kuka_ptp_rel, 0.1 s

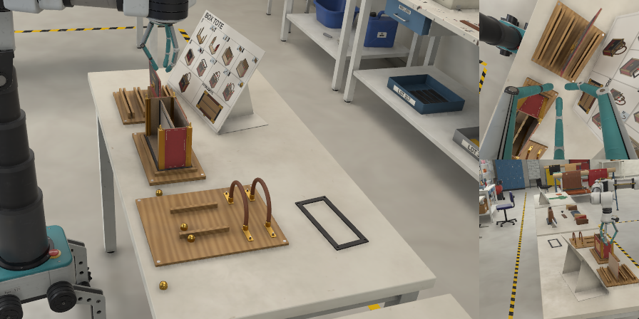R joints 90 32 -95 99 -92 85 -106, 480 -47 184, 1 0 -100, 99 -13 1, 28, tips 0 -21 200, 17 10 199, -18 10 199. Torso joints 477. Base. Camera -89 -1647 909, 41 75 -53, 90 -43 8

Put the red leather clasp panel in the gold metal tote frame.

PTP_REL {A1 -0.10, A2 -1.65, A3 0.13, A4 -1.08, A5 0.00, A6 0.08, A7 0.58}
GRIP(27.9)
